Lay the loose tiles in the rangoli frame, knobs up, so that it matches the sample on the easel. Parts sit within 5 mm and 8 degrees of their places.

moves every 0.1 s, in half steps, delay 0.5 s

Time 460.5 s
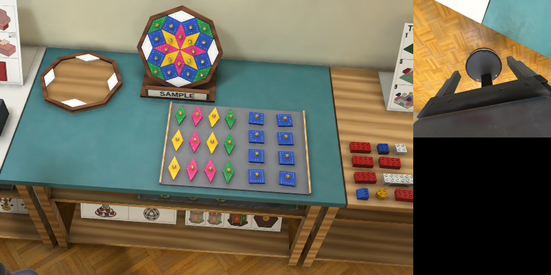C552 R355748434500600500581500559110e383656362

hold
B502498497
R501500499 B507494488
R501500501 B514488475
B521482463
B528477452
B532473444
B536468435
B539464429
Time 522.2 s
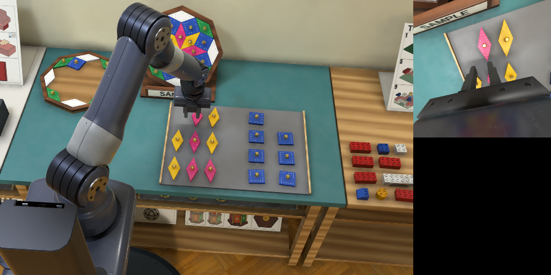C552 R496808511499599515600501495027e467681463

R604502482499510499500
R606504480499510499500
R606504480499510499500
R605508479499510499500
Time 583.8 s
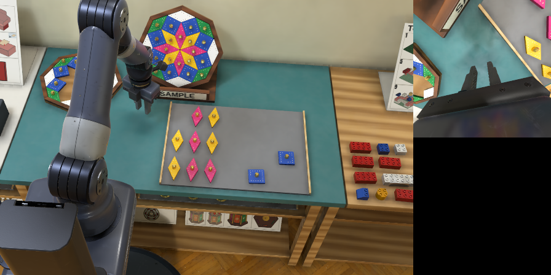C552 R456809514499600501585501447026e444678470

R594496440499490499500
R593496441499490499500
R591496443499490499500
R594498443499490499500
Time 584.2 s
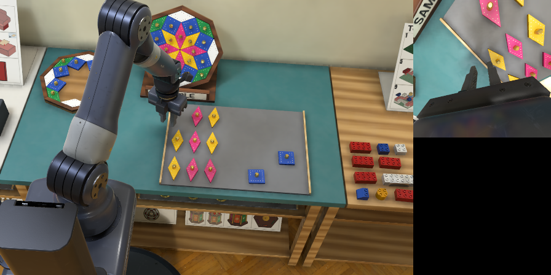C552 R476809502500600500588500453026e457677464

R594500446500490500500
R592502444500490500500
R592504444499490499500
R595504442500490497500
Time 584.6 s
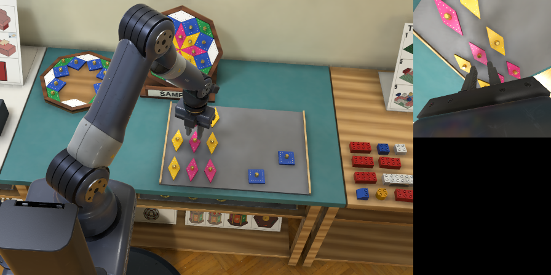C552 R497808489499600500592501461026e469677456

R587508444499492499500
R579516451499492499500
R562522461500490500500
R538524474
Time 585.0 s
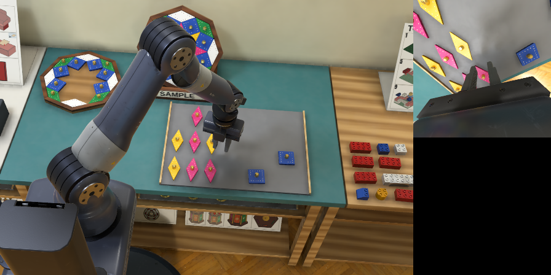C552 R518808477499600500595501468026e480680448

R521520484500496497500
hold
R501502499
R500498500500500500500
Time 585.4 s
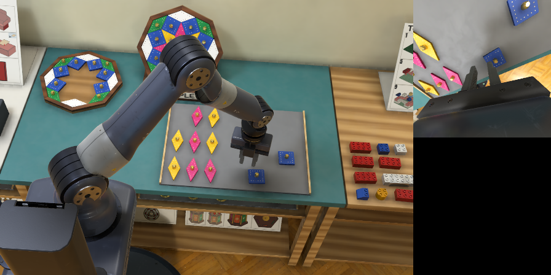C552 R537811465500600500597500475026e490686441

hold
hold
hold
hold
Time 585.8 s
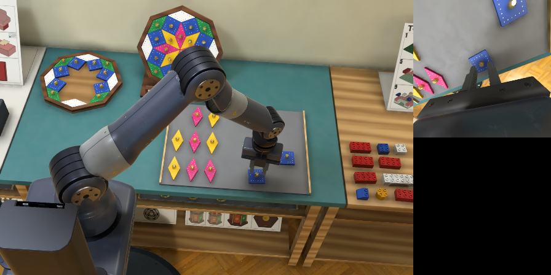C552 R543815461500600500598500478026e495690439

R496500501
hold
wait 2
R499510501
R499520501
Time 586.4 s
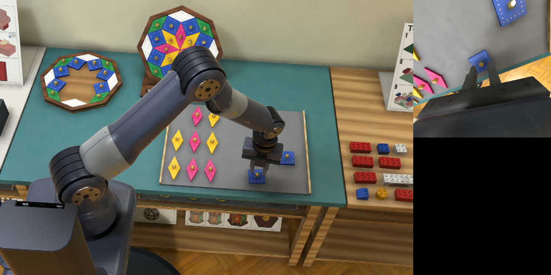C552 R543815462500600500598500478026e495690439

R500522500
R500520500
hold
hold
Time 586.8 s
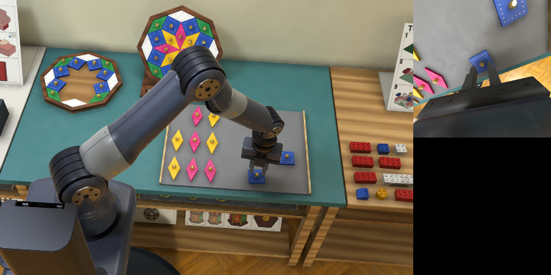C552 R543815462500600500598500478026e495690440

R499498499500500500474
hold
hold
hold
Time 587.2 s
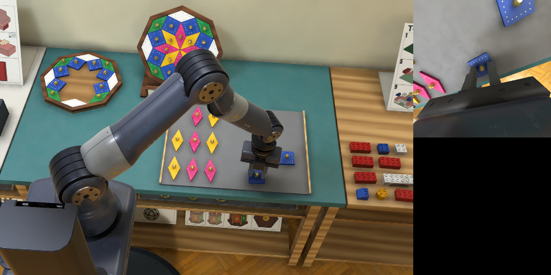C552 R543820462500600500598500478026e497693441

hold
hold
hold
hold
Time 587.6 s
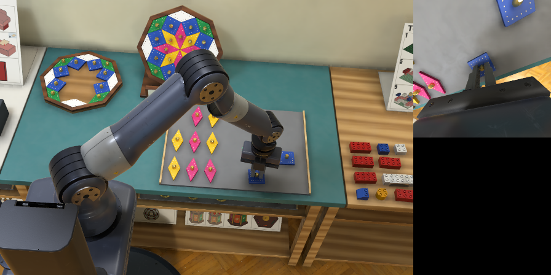C552 R543820462500600500598500478012e497693441

R497484500
R496470501
R486464505
R472468511500498500500
R452470521500496500500
R433470530500494500500
R416478538500494500500
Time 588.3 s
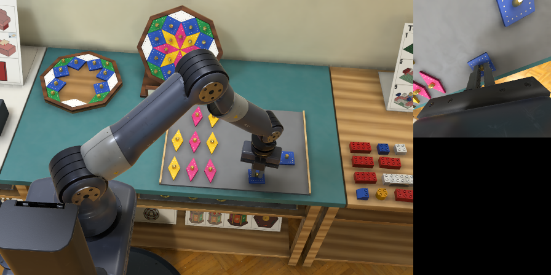C552 R543819462500600500598500478011e496693440

R405486544500494500500
R405494547500494500500
R408500547500494503500
R408500550
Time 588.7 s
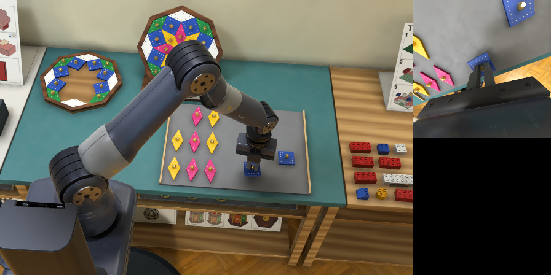C552 R537812465500600500598500480011e491686441

R406498551501496501500
R407496549501494499500
R404498548500494500500
R407500549501494501500
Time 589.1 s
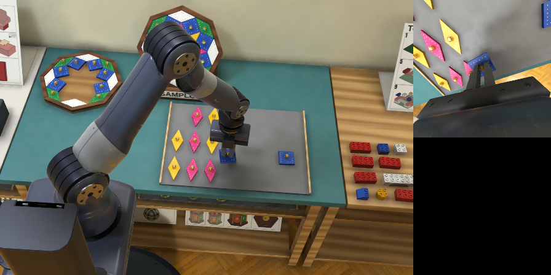C552 R518808474501600500599499484011e480679447

R407502549501494501500
R405502550501494501500
R407500549501494501500
R405498547500494500500
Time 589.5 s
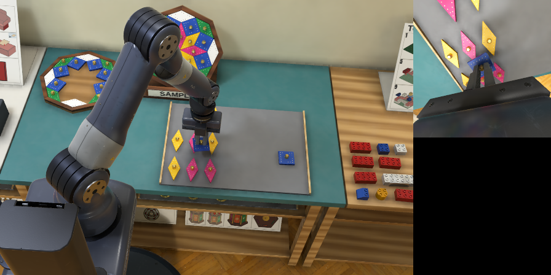C552 R500808484500600500599500487011e469676454

R405496547500494500500
R408498544500494503500
R407500543500494503500
R404502543501496501500
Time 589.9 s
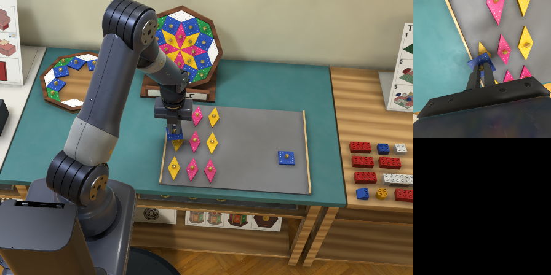C552 R476809496500600500600500492011e457675461

R404500546501496501500
R405500547501494501500
R408500544500494500500
R407498546500494500500
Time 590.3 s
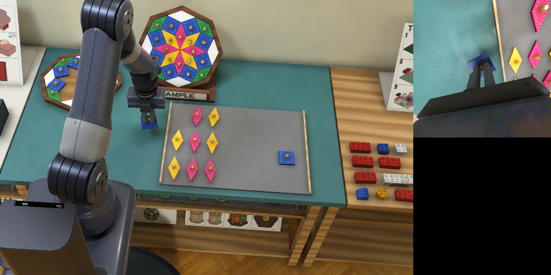C552 R456808506500600500600500497011e444676467

R407498549501494501500
R407498549501494501500
R407498549501494501500
R407500549501494501500
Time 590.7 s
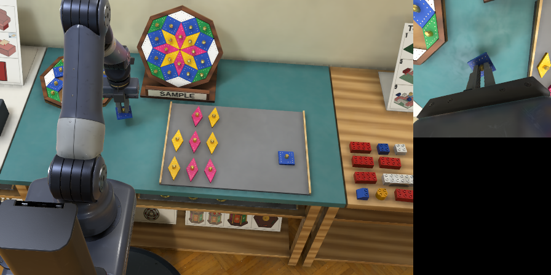C552 R435809516500600500600500501011e432678472

R411502547
R418504541500496500500
R427506536500494500500
R446510527501494501500
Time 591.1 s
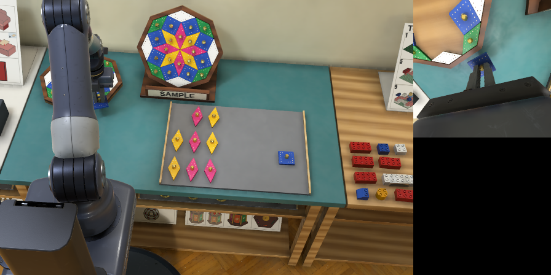C552 R417809525500600500600500505011e420682476

R464516519
R481522509
R493522504
R500512500
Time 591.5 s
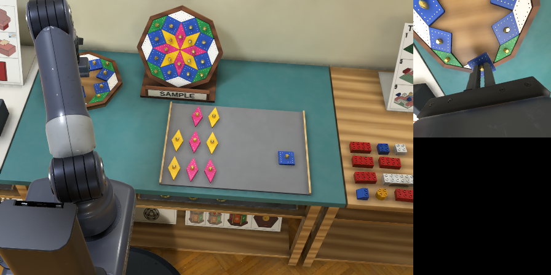C552 R394809537501600500600499509011e409690480

R501504499
hold
hold
hold
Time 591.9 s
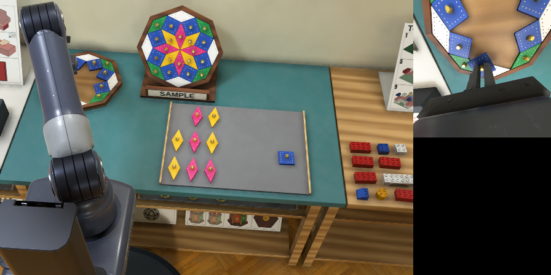C552 R385813541500600500599500511011e404696483

hold
R503496497
hold
hold
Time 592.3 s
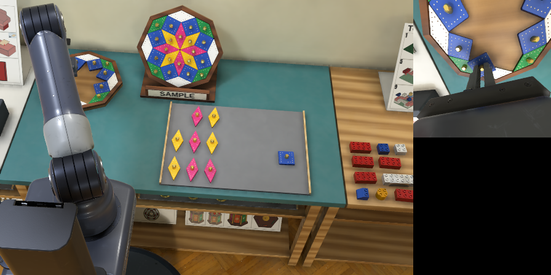C552 R385815542500600500599500511011e404698484

R503498497
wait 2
R501504499
R504510499500502500500
R504512499
R501510499
R500510497
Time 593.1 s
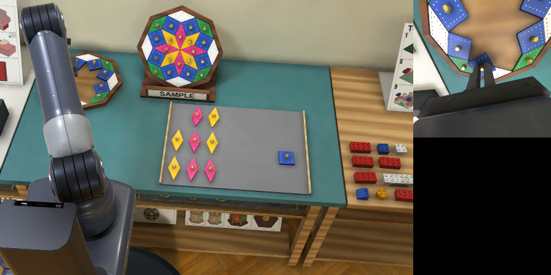C552 R385815542500600500599500511011e404697484

R499510496
R499506496
hold
hold
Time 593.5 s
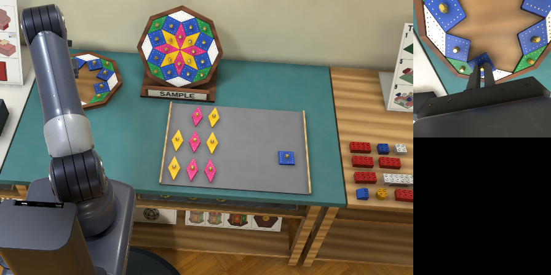C552 R386817542500600500599500510011e404699484

R501498499500500500514
R501498499500500500511
hold
hold
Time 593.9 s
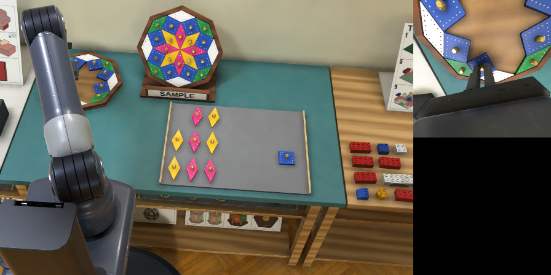C552 R385819541500600500599500510011e403700485

R501492499
R500478500
R507468496500502500500
R520466490500504500500
R539468484500506500504
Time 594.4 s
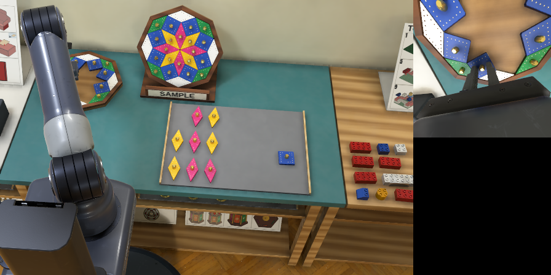C552 R385819541500600500599500510022e403700485

R561470478500508500500
R580474469500510500500
R596482463500512500500
R603492462500510500500
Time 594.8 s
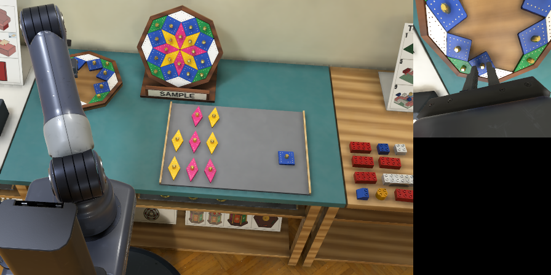C552 R385816541500600500600500510022e404697484

R604498463500510500500
R604500463500512500500
R604500463500512500500
R607498464500510500500
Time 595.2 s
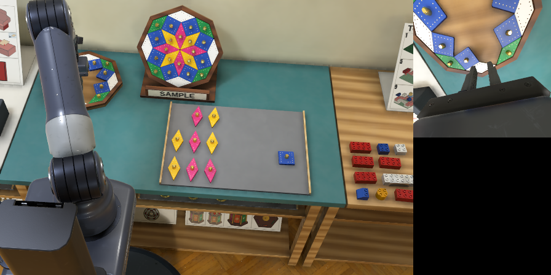C552 R395810538500600500600500505026e411689480

R607496464499510499500
R607496464499510499500
R608498465500510500500
R605498465501512499500
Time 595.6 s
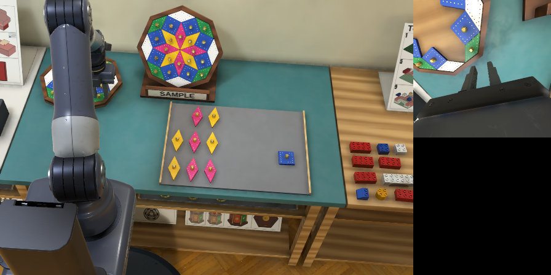C552 R420809529500600500600500496026e423683477

R603496465500512497500
R604496463499510499500
R606498462500510500500
R604500461500510500500
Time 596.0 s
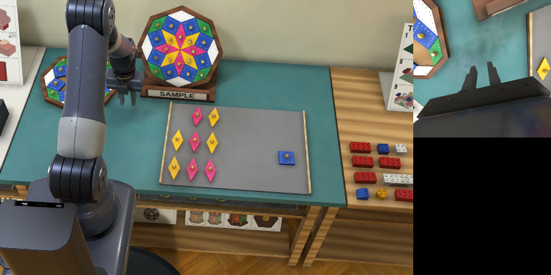C552 R440808523500600500599500489026e437680474

R603500462499510499500
R604500461499512499500
R603500462500512497500
R598502463501510499500
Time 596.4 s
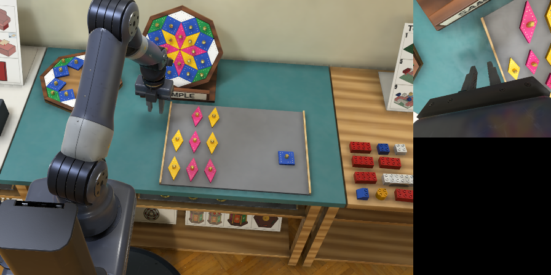C552 R463808515500600500598500480026e450679470

R600502465500510500500
R603500465499512499500
R603500465499510499500
R605498465500510500500
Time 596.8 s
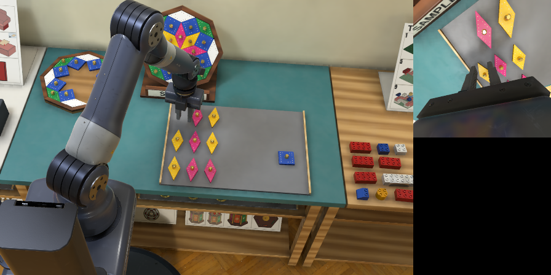C552 R489808506499600500596501471026e463681464

R604498466500510500500
R604498466500512497500
R604496466500512497500
R603498465500510500500
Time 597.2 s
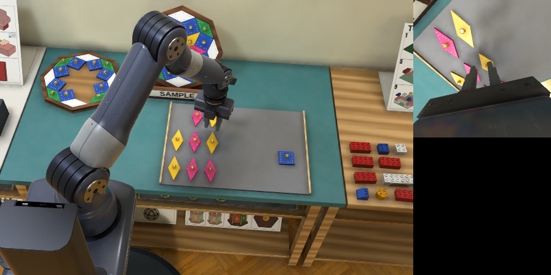C552 R511809498499600500593500464026e475684459

R601502466500510500500
R592510468500510497500
R584516468500512497500
R568520474500510500500
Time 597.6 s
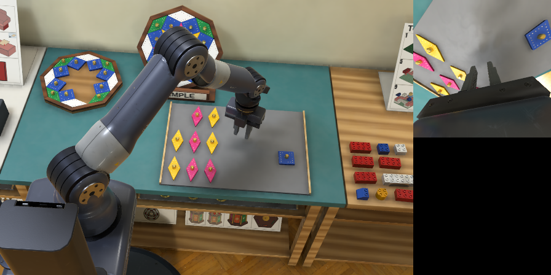C552 R532809492499600500590501457026e487691454

R546524483500508500500
R528520489
hold
hold
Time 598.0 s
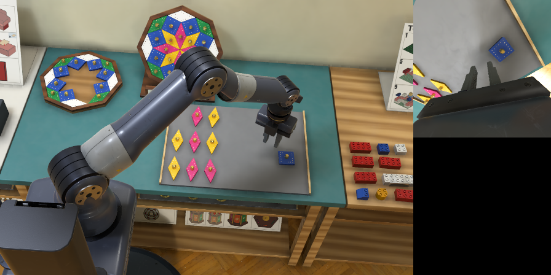C552 R557809484500600500586500449026e498701449

R497498500
hold
hold
hold
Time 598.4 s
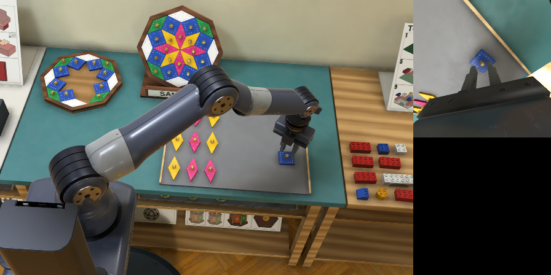C552 R568814480499600500583501444026e504712447

R496500501
hold
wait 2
R497510497
R497520497
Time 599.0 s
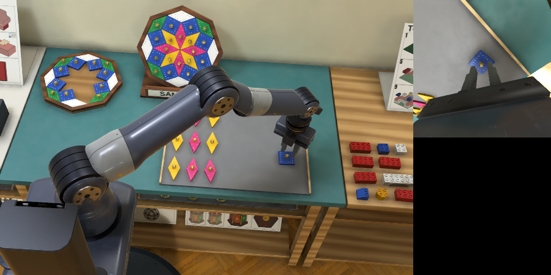C552 R568814480500600500583500444026e504712447

R496524498
R497520500
R497510500
hold
hold
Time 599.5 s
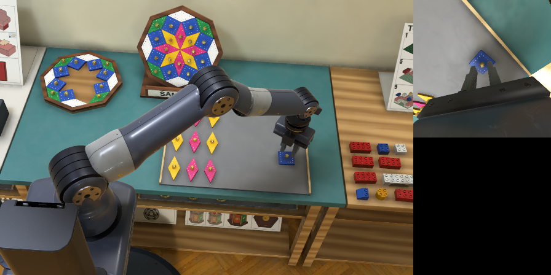C552 R568816480500600500583500444026e504712447

R499498499500500500474
hold
hold
hold
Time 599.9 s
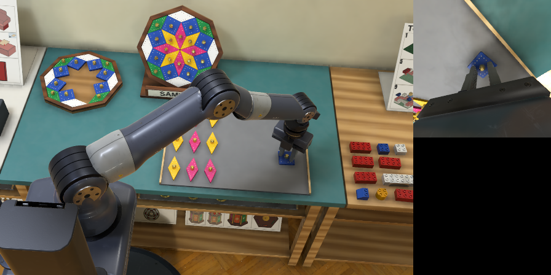C552 R568820480499600500583500444026e505715448

hold
hold
hold
hold
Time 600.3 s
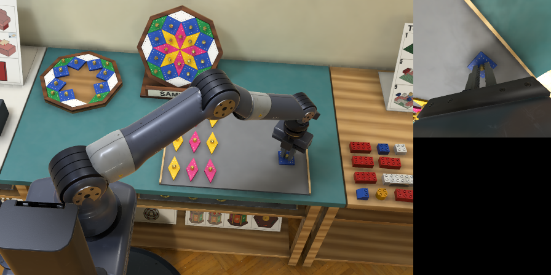C552 R568820480499600500583500444013e505715448

R499484501
R496468501
R484464503500496500500
R471466507500492500500
R450466516500486500500
R432468523500482500500
R413478532500482500500
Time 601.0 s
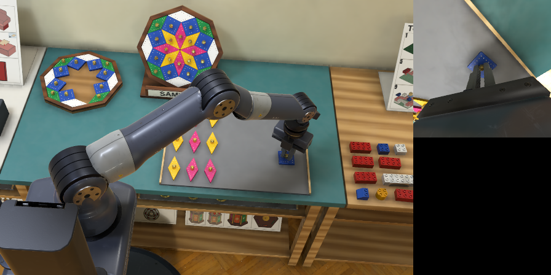C552 R568819480499600500583500444011e505714448

R403490536500482500500
R397496535500480500500
R399498534500482500500
R399498537500482500500
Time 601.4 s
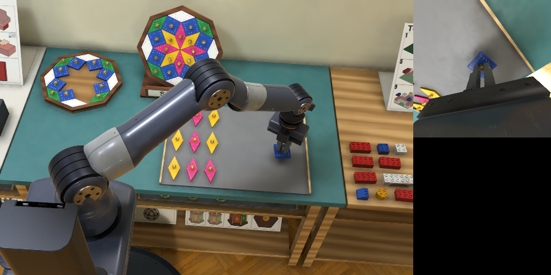C552 R562812482500600500586500449011e500705448

R396496539501480501500
R399498537500480503500
R403498533499482501500
R403500533500482500500
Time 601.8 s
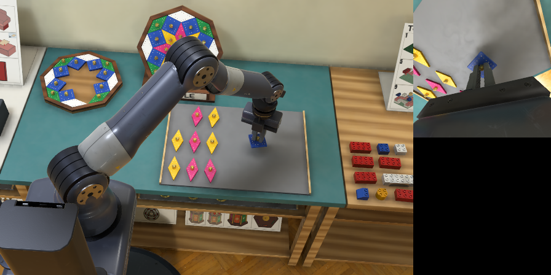C552 R541809489500600500593500462011e490693453

R403500533501482501500
R399500534501482501500
R397500535500480500500
R400500535500480500500
